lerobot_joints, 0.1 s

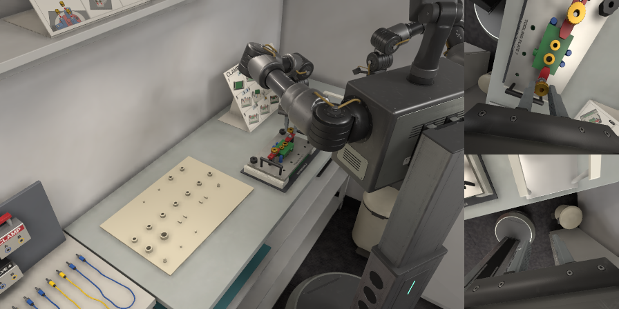R joints 108 37 -116 127 -70 3 -33, 428 -252 201, 0 0 -100, 50 -87 0, 44. L joints 95 6 -113 92 -68 5 126, 509 63 131, 0 0 -100, 77 64 0, 26. Torso joints 853. Base. Camera -552 832 1043, 70 -33 -63, -43 -90 0
{"right_j1.pos": 108.2, "right_j2.pos": 37.3, "right_j3.pos": -115.8, "right_j4.pos": 126.9, "right_j5.pos": -69.9, "right_j6.pos": 3.0, "right_j7.pos": -33.1, "right_grip.pos": 40, "left_j1.pos": 95.4, "left_j2.pos": 6.4, "left_j3.pos": -112.8, "left_j4.pos": 92.2, "left_j5.pos": -67.7, "left_j6.pos": 4.7, "left_j7.pos": 125.6, "left_grip.pos": 24, "t1.pos": 852.9, "forward.pos": 0.0, "left.pos": 0.0, "turn_left.pos": 0.0}

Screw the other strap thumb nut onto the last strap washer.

{"right_j1.pos": 108.2, "right_j2.pos": 37.2, "right_j3.pos": -115.8, "right_j4.pos": 126.8, "right_j5.pos": -69.9, "right_j6.pos": 3.1, "right_j7.pos": -33.1, "right_grip.pos": 40, "left_j1.pos": 94.5, "left_j2.pos": 6.3, "left_j3.pos": -113.2, "left_j4.pos": 91.5, "left_j5.pos": -67.2, "left_j6.pos": 4.0, "left_j7.pos": 125.1, "left_grip.pos": 0, "t1.pos": 852.9, "forward.pos": 0.0, "left.pos": 0.0, "turn_left.pos": 0.0}
